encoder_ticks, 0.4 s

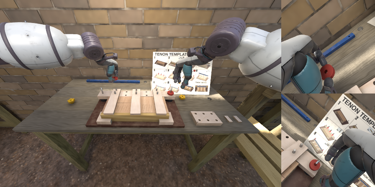R joints 123 51 -70 116 70 -80 44, 734 -130 169, 0 0 -100, 94 34 0, 40, tips 21 28 153, 30 88 154, 6 88 155. L joints 149 59 -110 111 69 -65 61, 788 272 126, 1 0 -100, -100 -4 -1, 19, tips 24 -30 133, 25 -85 135, 9 -55 81. Torso joints 284. Camera 263 13 428, 79 12 -60, 15 -99 0
3444,2626,1247,3368,2845,1143,2554,40,21,28,153,30,88,154,6,88,155,3748,2714,797,3308,2838,1310,2737,19,24,-30,133,25,-85,135,9,-55,81,284

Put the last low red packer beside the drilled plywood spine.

3444,2626,1246,3368,2844,1143,2554,40,22,28,153,30,88,155,6,88,155,3752,2789,831,3371,2846,1271,2709,16,25,-31,132,26,-81,134,9,-54,82,285
